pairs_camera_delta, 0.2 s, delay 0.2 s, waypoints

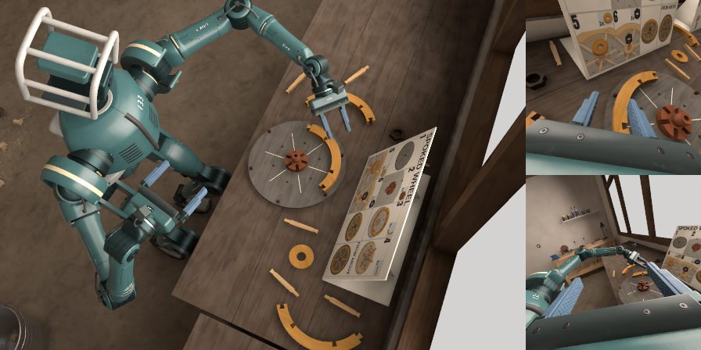R -191 10 1067, 60 -72 34, 80 54 -27, 110. L 233 -134 1370, 36 91 21, -93 38 -5, 50. Base. Camera 2081, -12 -43 -90

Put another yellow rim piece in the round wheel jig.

R: position x=+0 y=+0 z=+0 | L: position x=+22 y=-36 z=+21 rotation rx=-1.3 ry=-2.7 rz=-5.8 | base forward=+0 left=+0 turn_left=+0.0
